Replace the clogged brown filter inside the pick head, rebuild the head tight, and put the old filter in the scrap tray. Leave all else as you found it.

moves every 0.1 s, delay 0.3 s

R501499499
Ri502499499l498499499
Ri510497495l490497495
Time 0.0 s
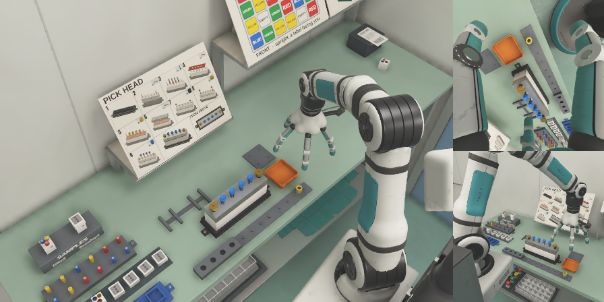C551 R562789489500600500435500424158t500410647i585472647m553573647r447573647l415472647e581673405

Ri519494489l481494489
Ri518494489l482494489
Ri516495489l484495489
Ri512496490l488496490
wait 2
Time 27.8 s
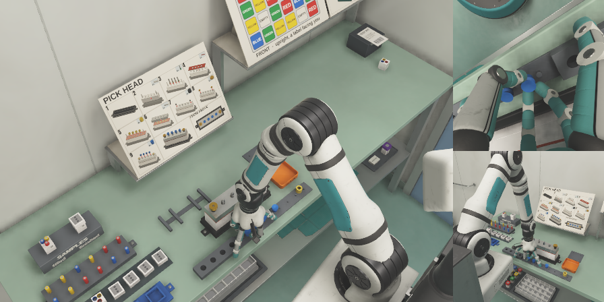C551 R519849447500600500427500569019t500482646i589471645m510514647r490513647l402468641e545692419

Rt500492500i514495492m505506500r495506500l492497494
Rt500495501i516495490m503504500r497505501l493498495
Ri515495490r498503501l490497492
R501490500500501500500t500499500i511497491m501501500l491497492
R501477500500504500500t500499500i508498494
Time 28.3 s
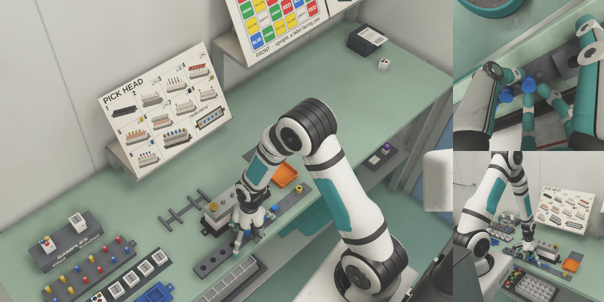C551 R519849447500600500427500569031t500476646i598468641m514519646r486519646l398467639e545692419

R502463502500516500500r499501500l496499497
R503454504500532500500i504499496l496499496
R504450509500543500500
R504451515500547500500
R505456521499549500500i502499498
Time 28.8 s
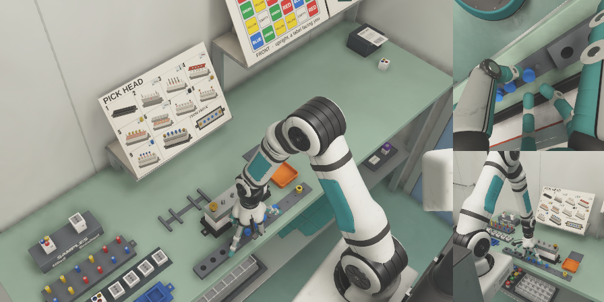C551 R519838447500600500440500580035t500474646i610465632m515521646r485521647l390464632e553683411

R507463525499550500500
R508470528500550500500
R508475530500550500500i503499497
R509481532500550500500
R509487533500550500500
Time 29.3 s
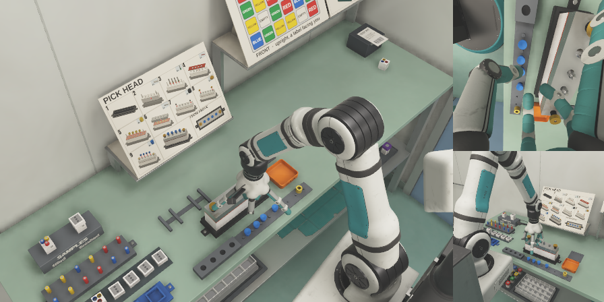C551 R522815457500600500526500597036t500474646i610464631m515521646r485521647l387463629e565676404

R509493532500550500500
R509498531500550499500
R508503529500550499500
R507507526501550500500
R507512522501550500500
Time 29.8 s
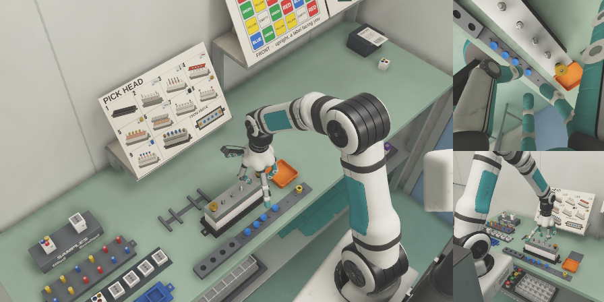C551 R526807475499600500593501536036t500474646i611464631m515521646r485521647l387463629e566678411

R506516518500550500500
R504518512500547500500
R502518507501542500500
R502512502501527500500
R501504500501511500500
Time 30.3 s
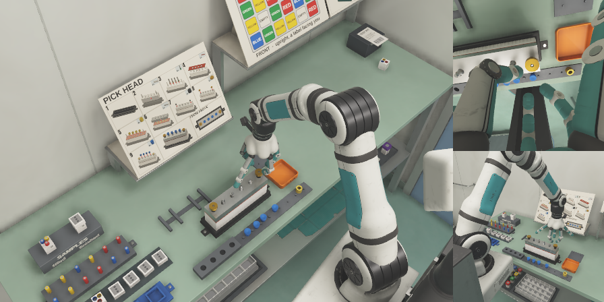C551 R529814487500600499584500446036t500474646i611464631m515521646r485521647l387463629e564684421

hold
hold
R500505499
R500509498
R501510498
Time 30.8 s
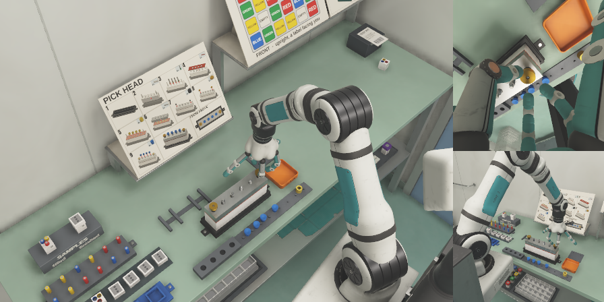C551 R529818489500600500562500422036t500474646i611464631m515521646r485521647l387463629e563685422

R501509499t500501500i502499498m499499500r501499500
R501508499t500504500m497496500r503496500
R501505500
R501502499t500504500m497496500r503496500
Rt500504500m497496500r503496500
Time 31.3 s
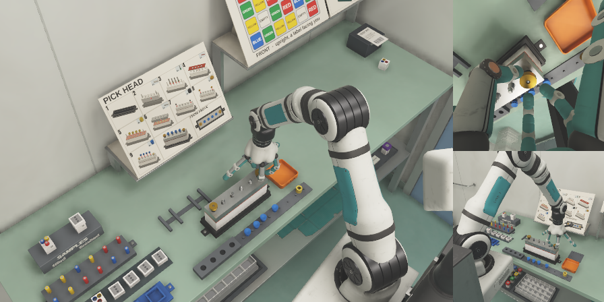C551 R529823488500600500563500422035t500474646i611464631m515520646r485521647l387463629e562687425

Rt500504500r503496500
Rt500501499m499499499r501499499
Rt500507496i499501501m496495496r504494496l503501503
Rt500514491i496502504m492490492r508489492l506502505
R501499500500496500500t500518489i493502506m491487491r509487491
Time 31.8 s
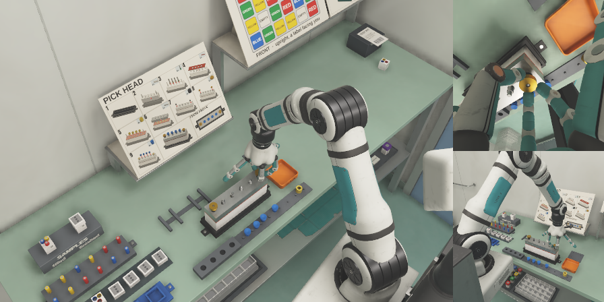C551 R529824488500600500563500422024t500479647i612463630m511515647r489516647l387463629e561688425

R501499500500478500500t500517490i492502506m492488492l506502505
R500498499500458500500i493502506l506502505
R500498499500448500500i494502505m493488493l506502505
R500499499500447500500i494502504l506502504
R501498499500447500500i496501503l506502504
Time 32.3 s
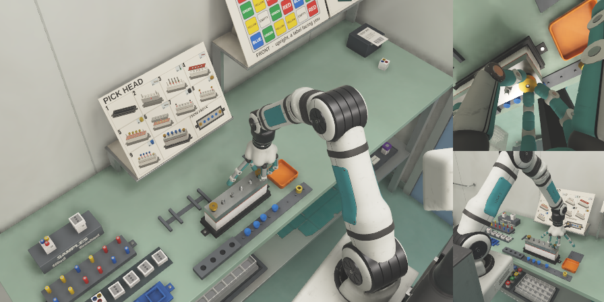C551 R529824488500600500584500446020t500481645i603466637m510514645r490515646l394466635e561688425

R501498499500446500500t500516491i499500501r508487492l507502504
R501499499500446500500l507502504
R501498499500447500500l507502504
R501498499500447500500l507502504
R501499499500447500500
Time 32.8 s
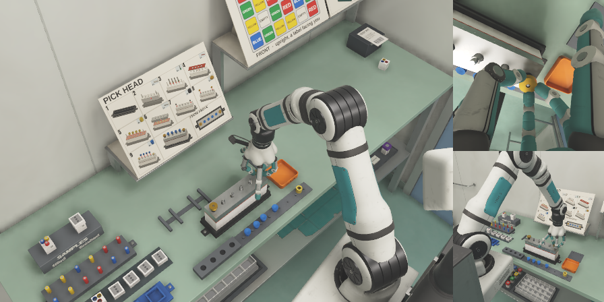C551 R529824489500600500591500542020t500481645i598468641m510514645r490515646l404469641e561688425

R501499498500447500500
R501498498500447500500
R501498499499447500500
R501499499499446500500
R501499499500446500500r507486491
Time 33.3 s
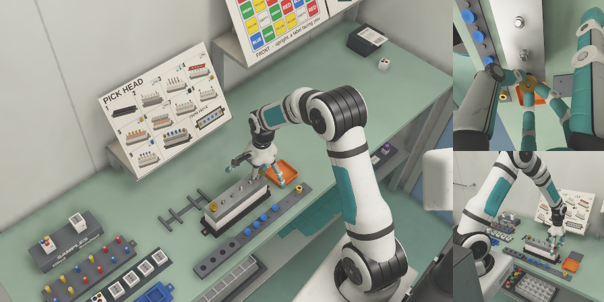C551 R529824488500600501515499599020t500481645i598468641m510514645r490515646l411471645e561688425

R501499499500447500500
R501499499500447500500
R502498499500447500500
R502498499500447500500
R502499499500447500500
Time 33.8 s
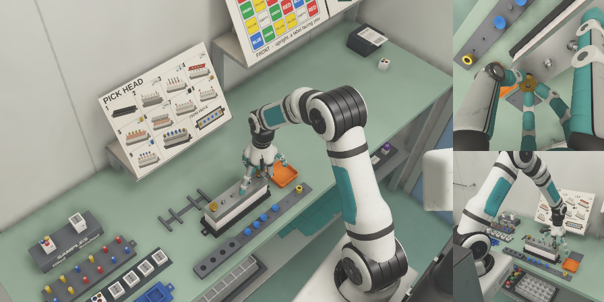C551 R529824488500600500425500566020t500481645i598468641m510514645r490515646l411471645e561688425

R501499500500446500500
R501498500500446500500m494487492
R501498500500447500500
R501499500501447500500
R501499500501447500500
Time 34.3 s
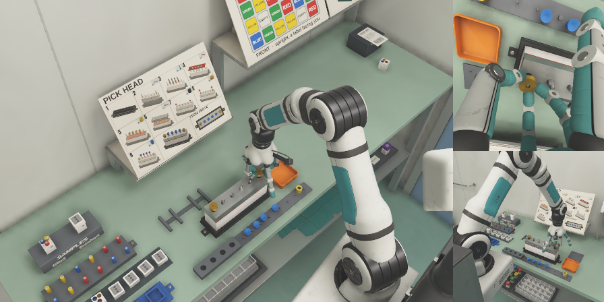C551 R529824488500600500404500473020t500481645i598468641m510514645r489515646l411471645e561688425

R501498500500447500500
R501498500500447500500t500514492m494489493r506487492
R501499500500446501500t500507497i501500500m497495497r503494497
R501498500500447501500t500499500m500500501r500500501
R501498500500461500500m500501500r500501500
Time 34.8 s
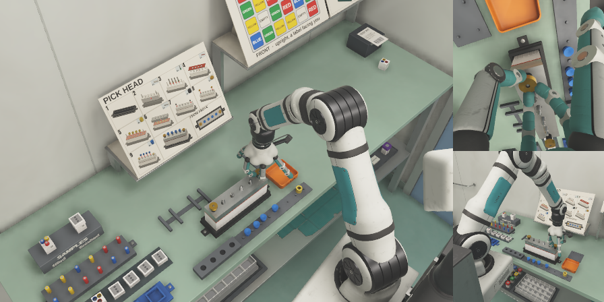C551 R529824488500600500470500405020t500481645i598468641m510514645r490515645l411471645e561688425

R500499500500482500500m501500499r500501499
Rt500500499i499500501m501500499r500501499
Rt500498499m502500499r499501499
R501499499501500500500t500496500i499500501m502501500r498502500
Rt500497500m502501499
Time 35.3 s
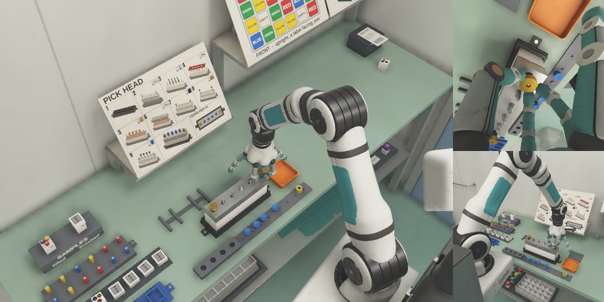C551 R529824488500600499526500403025t500479645i598468641m511517646r489517646l411471645e561688425

R501499499500514500500t500499500
R501500500500535500500t500500501i505498496m502502500r498502500l492498496
R501500500500549500500t500499501i506498496m502502501l487496492
R501499499500553500500i511497492m502502501r498502500l482494488
R501499499500553500500t500498501m501502501r499502501l485495489
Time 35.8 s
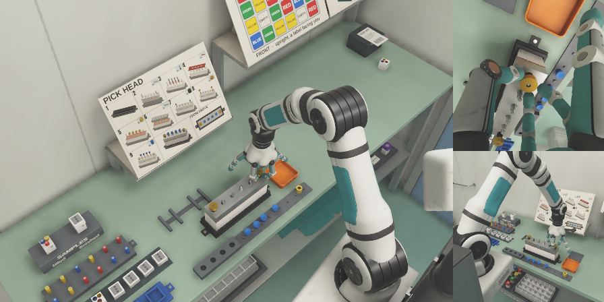C551 R529824488500600500502500400030t500476645i597468642m513518645r487519646l410470645e561688425

R501499499500553500500i506498495l489497492
R501499499500554500500i504499497l493498494
R501499499500554500500i504499497
R501499499500553500500i505499496
R501499500500553500500l497499497
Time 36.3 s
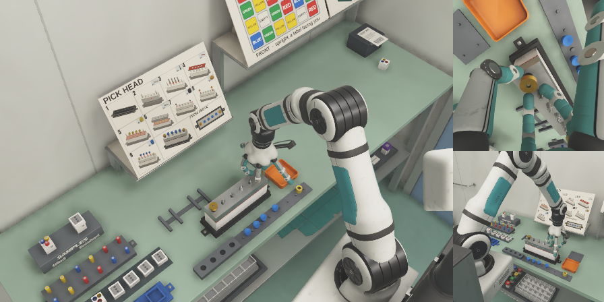C551 R529824488500600500417500444035t500474647i605466636m515520646r485521646l389464631e561688425

R500499500500553501500i504498496
R500500499500553501500
R501499499500553500500
R501499499500553500500i503499497
R501499500500553500500
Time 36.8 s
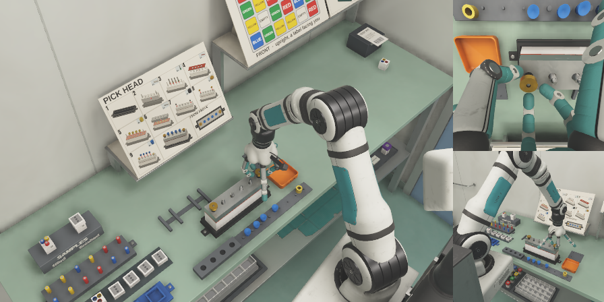C551 R529824488500600500408499540036t500474647i611464631m515521646r485521646l389464631e562688425

R501499500500553500500
R501499500500553500500
R501499499500553501500
R501500499500553501500
R501499499500553500500
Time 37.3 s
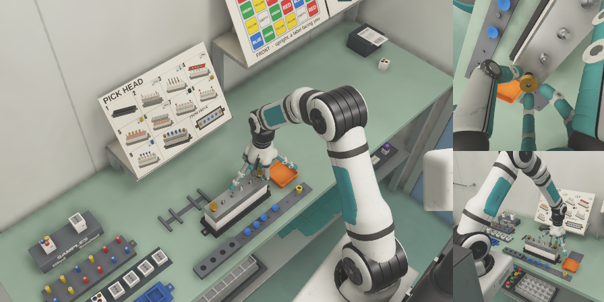C551 R529824488500600500483500599036t500474647i611463630m515521646r485521646l388464630e561688425

R501499499500553500500
R500499500500553500500
R501499500500554500500
R501499499500554500500
R501499499500553500500
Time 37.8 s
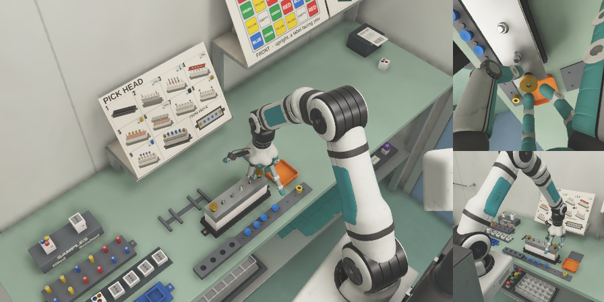C551 R529824488500600500573500568036t500474647i612463630m515521646r485521646l388464630e561688425

R501499499500553500500t500503500i501500499m499498501r501497500l499499499
R501500499500553500500t500505500m498497501r503496500
R501500499500553500500t500505500m498496500
R500499500500553500500t500505500m497495500r503496500l499500499
R500499500500546500500t500505500m497495500r503496500
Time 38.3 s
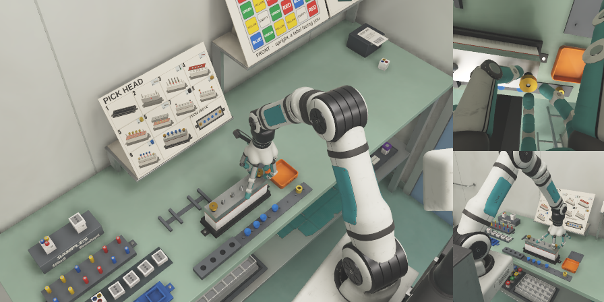C551 R529824488500600500597500475032t500476647i611464631m514520647r486520647l388463630e561688425

R501499499500527500500t500503499m498498499r501498499
Rt500507496i500500499m496495496r504495496l501500501
Rt500512493i497501502m493492494r506491494l503501503
Rt500514491i495502505m492490493r507490493l506502505
R501498499501493500500t500514492i495502504r507490494l508503506
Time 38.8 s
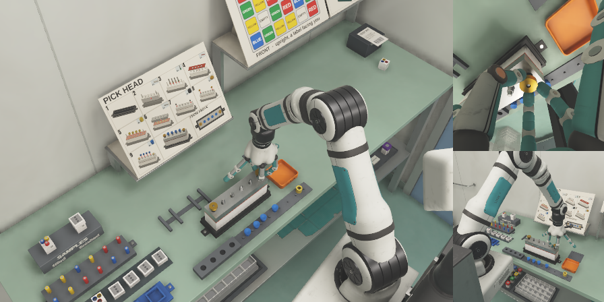C551 R529824488500600499562500422023t500481647i610464632m512515647r488516646l389464631e561688425

R501498499501473500500i496501503l507502505
R501498499500455500500i496501503l506502505
R501498499500448500500i495501503l506502504
R501498499500447500500i497501502l506502504
R501498499500447500500
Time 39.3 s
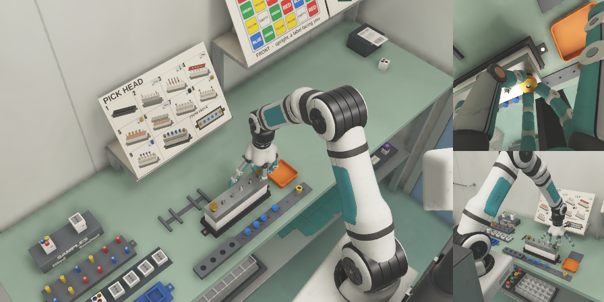C551 R529824488500600500586500450020t500482646i602467638m511515646r489515645l398467638e561688425

R501498499500447500500i497501502r508491495l504501502
R501498499500447500500l504501502
R501498499500446500500
R501498500500446500500r508491494l504502502
R501498500500447500500
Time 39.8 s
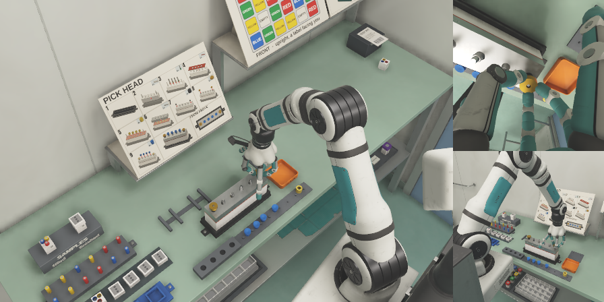C551 R529824488500600500590500545020t500482646i597468642m511514646r489515646l405469642e561688425

R501498499500447500500
R501498499500447500500l503501501
R501498500499447500500
R501498500499447500500
R501498499500447500500
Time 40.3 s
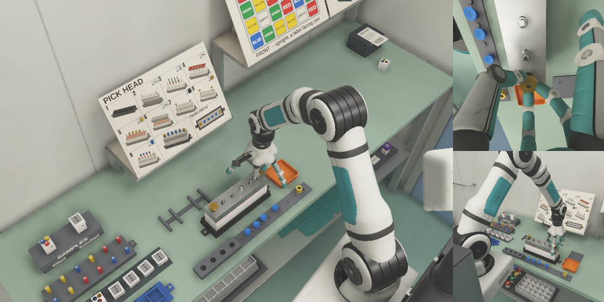C551 R529824488500600501511499599020t500482646i596469642m511514646r489515646l409471644e561688425

R501498499500446501500
R501498499500446500500
R501498499500447500500
R501498499500447500500
R501498499500447500500
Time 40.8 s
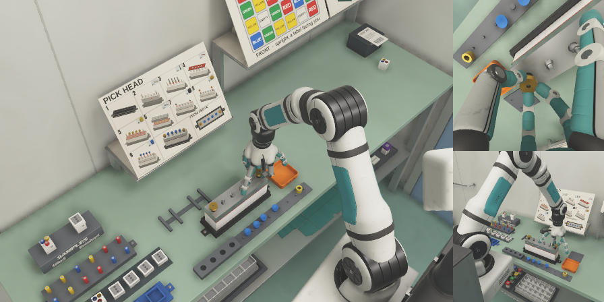C551 R529824488500600500422500563020t500482646i596469642m511515646r489515646l411471645e562688425

R501498499500447500500
R501498499500447500500
R501498499500446500500
R501498499500446500500
R501498499500447500500
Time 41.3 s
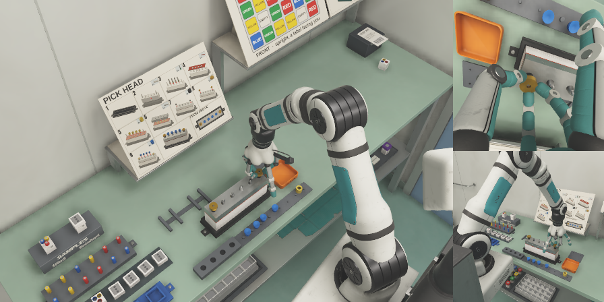C551 R529824488500600500405500470020t500482646i596469642m511515646r489515646l411471645e562688425

R501498499500447500500
R501498499501447500500t500511495m494492496r507493495
R501498499501447500500t500504498m498497498r503497498
R501498499500448500500t500500499m500501500r500501500
R501499500500464500500t500500499
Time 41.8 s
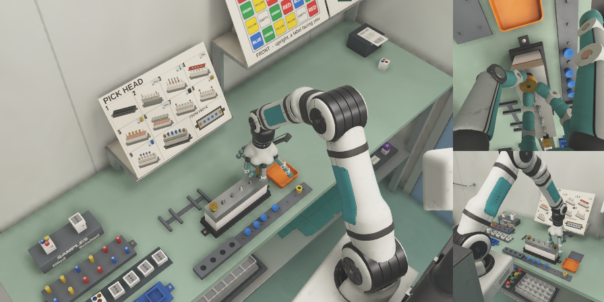C551 R529824488500600500474500403021t500482646i596469642m511515646r489515646l411471645e561688425

Rt500500499m501501500r500501500
R501499499500497500500t500499500r500501500
Rt500497500m502502500r499502500
Rt500495500i505499497m503504500r497504499l493498497
Rt500495500i509497493r497504500l485495491
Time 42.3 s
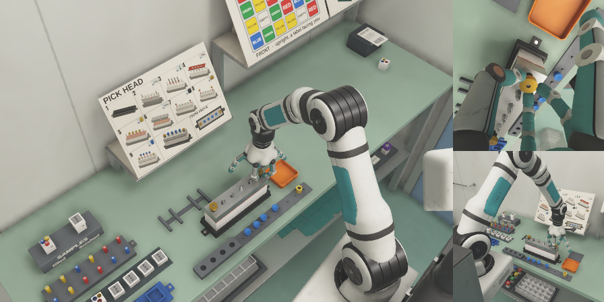C551 R529824488500600500526500403025t500480646i596469642m512516646r487517647l411471645e561688425

Ri512496491m502503500r498503500l484495491
R501499500500509501500l485495490
R501499500500529501500l489496492
R501499499500546500500l494498494
R500499499500552500500i504499496l496499496
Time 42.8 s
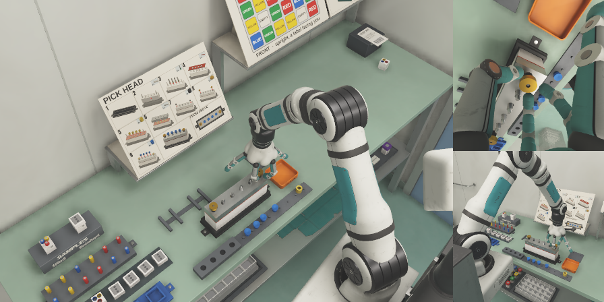C551 R529823488500600500521500402035t500474646i606466636m515520646r485521646l394466636e562688425

R500499499500553500500i504499496l496499496
R501499499500553500500l498499498
R501499499500553500500
R501499500500553500500m500501500l498499498
R501500500500554500500l496499496
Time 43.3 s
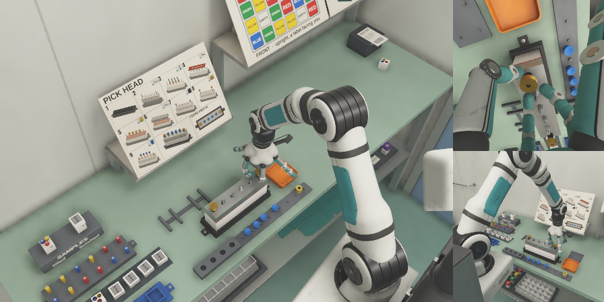C551 R529823488500600500434500425035t500474646i609465633m515520646r485521646l391465633e562688425

R501500500499554500500
R500499499499553500500
R501499499500553500500
R501499499500553500500
R501499499500553500500
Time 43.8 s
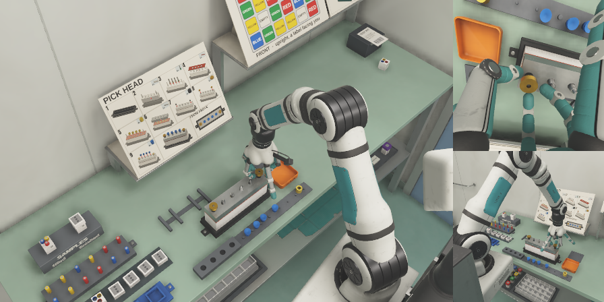C551 R529824488500600500401500515036t500474646i609465633m515521646r485521646l391465633e561688425

R501499500500553500500
R501499500500553500500
R501499499500553500500
R500499499500553500500
R500499499500553500500
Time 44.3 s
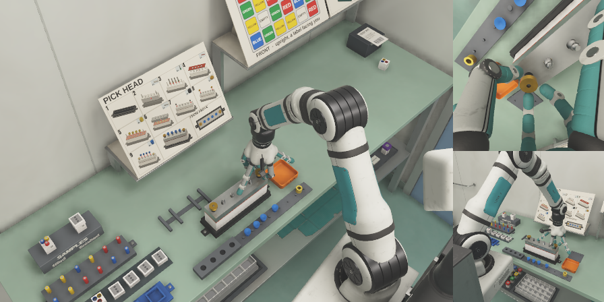C551 R529823488500600500458500591036t500474646i609465633m515521646r485521646l391465633e562688425

R501499500500553500500
R501500500500553500500
R501500499500553500500
R501499499500553500500
R501498499501554500500
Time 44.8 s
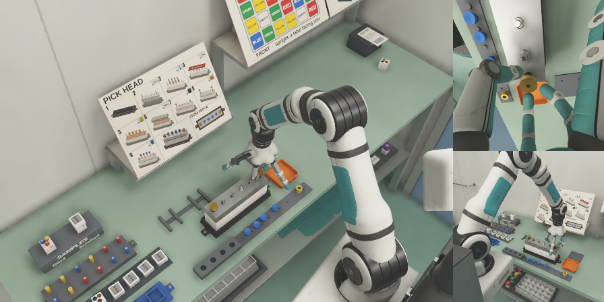C551 R529824488500600500554500584036t500474646i609465633m515521646r485521646l391465633e561688425

R501499499501554500500
R501499499500553500500t500501500m500499500r501499500
R501499500500553500500t500504500m498496500r503497500
R501499500500553500500
R500500499500553500500t500504500m498497500r503496500
